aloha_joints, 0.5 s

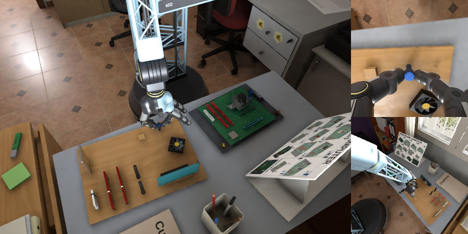R joints 41 48 14 105 -21 30 -93, 623 -324 791, 0 0 -100, 17 99 0, 12, tips 0 -20 175, 30 114 166, 0 16 177, -30 111 168. Torso joints 505. Camera 1146 -508 1552, -55 27 -79, 45 89 -1
[0.715, 0.837, 0.251, 1.831, -0.373, 0.519, -1.618, 0.08, 0.000, -0.020, 0.175, 0.030, 0.114, 0.166, 0.000, 0.016, 0.177, -0.030, 0.111, 0.168, 0.505]

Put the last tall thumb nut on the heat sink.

[0.719, 0.820, 0.258, 1.834, -0.368, 0.534, -1.620, 0.00, 0.000, -0.009, 0.171, 0.030, 0.098, 0.175, 0.000, 0.001, 0.170, -0.030, 0.103, 0.173, 0.505]
